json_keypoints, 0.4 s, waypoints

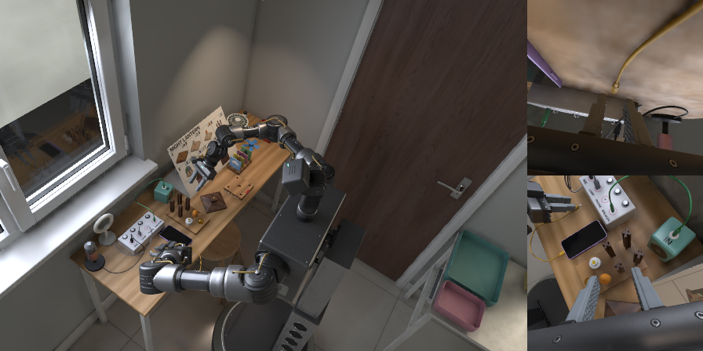R 596 -180 194, 21 50 -84, 92 -40 -1, 45. L 598 131 32, 76 -5 -65, 6 100 0, 24. Base. Camera -43 867 1744, 19 -63 -76, -88 -46 15
{"right": {"points": [570.7, -239.8, 295.5, 565.8, -167.1, 194.7, 625.7, -193.0, 194.3]}, "left": {"points": [506.4, 136.6, 109.9, 599.2, 153.2, 32.4, 596.6, 108.9, 32.4]}, "base": [0.0, 0.0, 0.000]}

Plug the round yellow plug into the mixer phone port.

{"right": {"points": [570.6, -239.6, 295.3, 565.7, -167.0, 194.4, 625.6, -192.8, 194.0]}, "left": {"points": [506.5, 129.2, 90.6, 598.7, 149.8, 13.3, 597.9, 105.4, 13.2]}}
